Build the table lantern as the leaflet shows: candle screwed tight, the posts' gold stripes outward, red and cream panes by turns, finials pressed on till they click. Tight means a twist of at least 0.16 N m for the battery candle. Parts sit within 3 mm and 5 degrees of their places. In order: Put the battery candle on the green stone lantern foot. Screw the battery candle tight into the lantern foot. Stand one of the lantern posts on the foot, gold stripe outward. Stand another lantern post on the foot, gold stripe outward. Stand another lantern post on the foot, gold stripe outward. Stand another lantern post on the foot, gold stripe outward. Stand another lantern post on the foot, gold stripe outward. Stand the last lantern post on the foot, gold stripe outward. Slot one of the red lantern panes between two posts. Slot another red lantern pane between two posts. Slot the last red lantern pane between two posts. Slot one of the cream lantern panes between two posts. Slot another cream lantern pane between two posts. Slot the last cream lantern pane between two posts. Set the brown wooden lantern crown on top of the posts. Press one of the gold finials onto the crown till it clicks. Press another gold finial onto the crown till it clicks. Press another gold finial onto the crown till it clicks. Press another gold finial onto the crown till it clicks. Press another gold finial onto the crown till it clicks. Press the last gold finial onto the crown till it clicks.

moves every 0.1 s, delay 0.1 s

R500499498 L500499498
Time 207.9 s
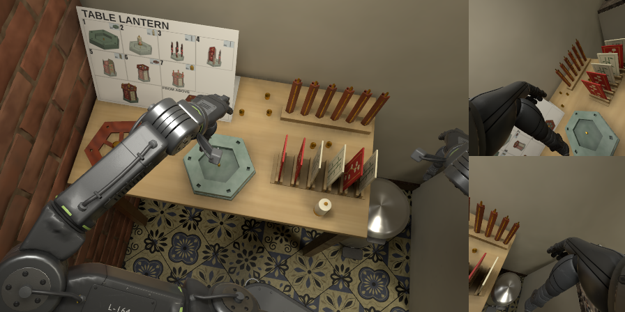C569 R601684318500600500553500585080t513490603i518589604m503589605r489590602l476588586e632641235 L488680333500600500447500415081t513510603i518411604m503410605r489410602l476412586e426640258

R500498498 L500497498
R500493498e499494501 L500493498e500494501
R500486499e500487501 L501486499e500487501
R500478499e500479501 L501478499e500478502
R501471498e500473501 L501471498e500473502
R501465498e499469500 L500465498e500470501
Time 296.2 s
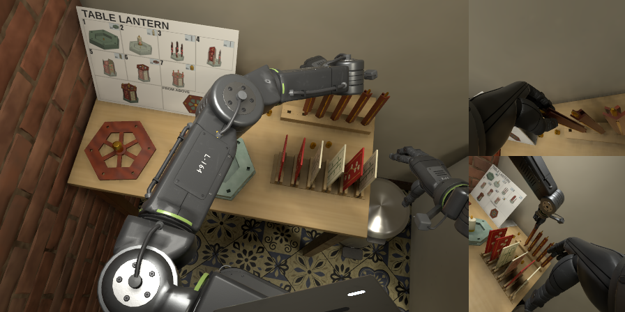C569 R582687307485598511489488599080t513490603i518589604m503590605r489590602l476588586e635615226 L550713380500600500536500407010t513475605i520453605m506451606r492465553l482467548e495642324

hold
hold
hold
L492499498500507500500e487493504
L485498495500516500500e472489511
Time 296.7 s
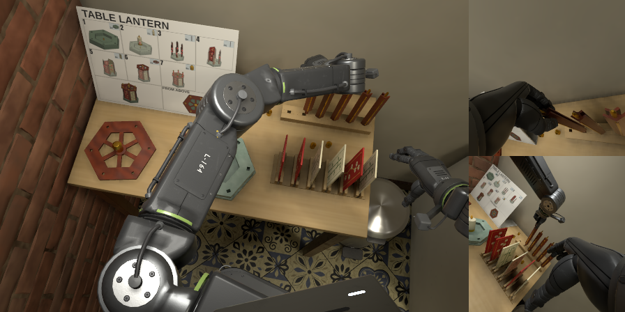C569 R582687307485598511489488599080t513490603i518589604m503590605r489590602l476588586e635615226 L550713380500600500535500406010t513475605i520453605m506451606r492465553l482467548e494642325

L472497492500529500500e447481517
L462496489500540499500e428478517
L452496485499549499500e415479513
L447495482499555499500e409478505
L445495481499559499500e413480498
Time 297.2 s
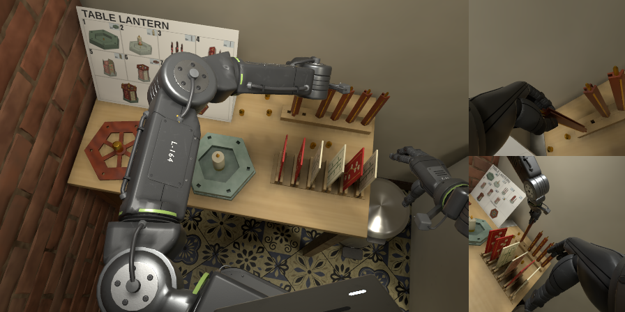C569 R582687307485598511489488599080t513490603i518589604m503590605r489590602l476588586e635615226 L537712377500600500485500401010t513475605i520453605m506451606r492465553l482467548e468634331

L445495480499560499500e418485491
L448495481499557500500e427491486
Re499499502 L452495483499554499500e441496484
L456494486500550499500e453498485
L459495488500547498500e459506484
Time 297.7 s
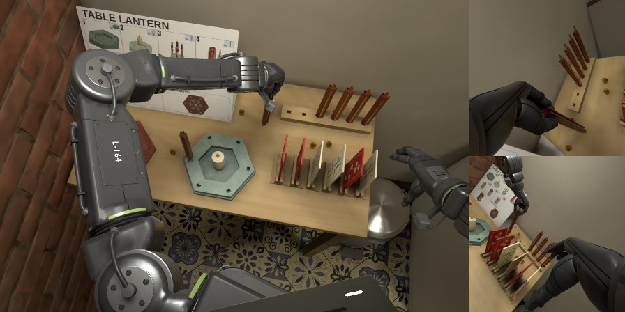C569 R582687307485598511489488599080t513490603i518589604m503590605r489590602l476588586e634615226 L517711370498600499422498438010t513475605i520453605m506451606r492465553l482467548e441630326

L461494489501544498500e466512485
L458495488500547498500
L454493486500552498500
L450493484499558498500
L448492483499561497500
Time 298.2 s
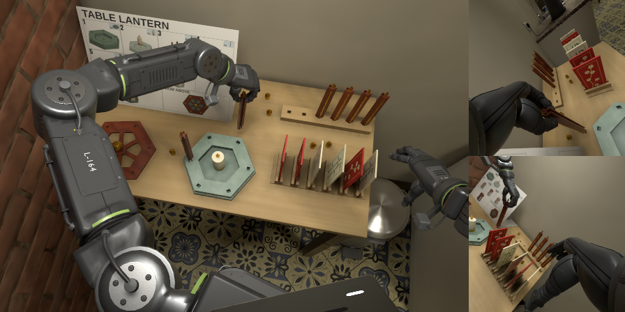C569 R582687307485598511489488599080t513490603i518589604m503590605r489590602l476588586e634615226 L500709366498600500400498497010t513475605i520453605m506451606r492465553l482467548e429636320

L449494484499559497500e499509498
L453497485499555498500e504505501
L462502487499545499500e508505504
L472506490499533499500e510505506
L482509493499521500500
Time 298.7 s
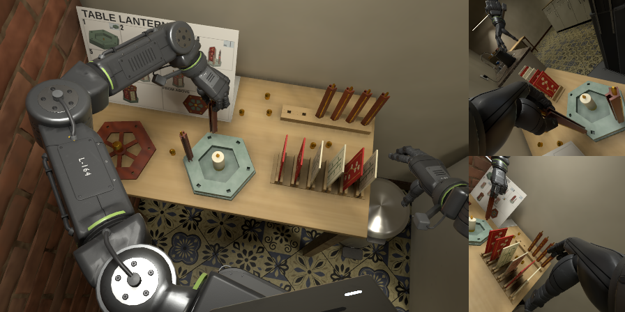C569 R582687307485598511489488599080t513490603i518589604m503590605r489590602l476588586e634615226 L483709362500600501420500560010t513475605i520453605m506451606r492465553l482467548e428638320

L490510496
L496508497
hold
hold
hold
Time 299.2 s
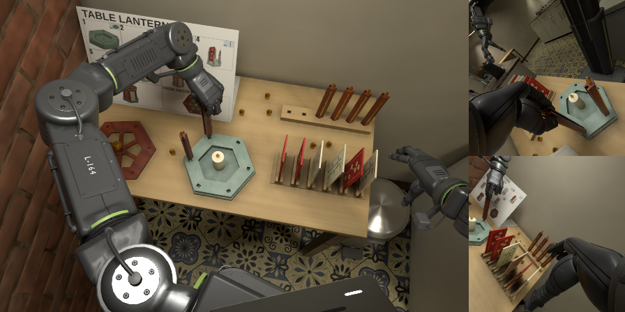C569 R582687307485598511489488599080t513490603i518589604m503590605r489590602l476588586e634615226 L481712361500600500426500567010t513475605i520453605m506451606r492465553l482467548e430640321

hold
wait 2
L501499499
hold
L501499498
hold
